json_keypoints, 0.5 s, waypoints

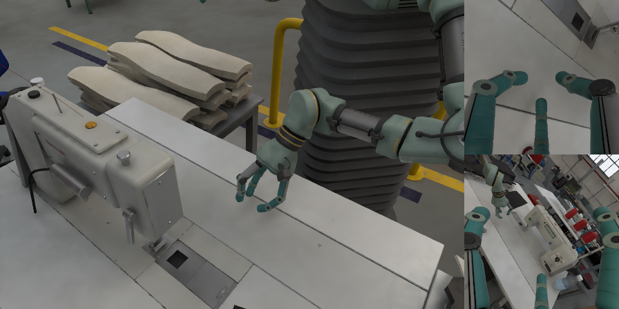R 427 -104 419, 21 97 -16, 96 -17 22, 142, tips 0 -82 147, 71 41 147, -71 41 147. L 421 373 65, 53 21 -82, 78 25 57, 44, tips 0 30 147, 26 -15 147, -26 -15 147. Camera 510 860 623, -8 -75 -65, -99 12 -2
{"right": {"points": [402.4, -219.5, 438.1, 349.4, -90.0, 400.9, 505.1, -117.4, 436.9], "thumb": [0.0, -81.8, 146.7], "index": [70.7, 40.8, 146.7], "middle": [-70.7, 40.8, 146.7]}, "left": {"points": [357.0, 347.8, 163.6, 445.8, 381.1, 83.4, 395.4, 365.2, 46.8], "thumb": [0.0, 30.4, 146.7], "index": [26.0, -15.2, 146.9], "middle": [-25.8, -15.4, 147.0]}}

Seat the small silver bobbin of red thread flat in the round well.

{"right": {"points": [402.2, -220.3, 438.0, 349.3, -90.8, 400.8, 504.9, -118.2, 436.9]}, "left": {"points": [294.0, 219.4, 162.0, 389.3, 241.9, 85.6, 339.6, 229.4, 46.9], "index": [26.2, -15.4, 146.9], "middle": [-25.2, -15.5, 146.7]}}
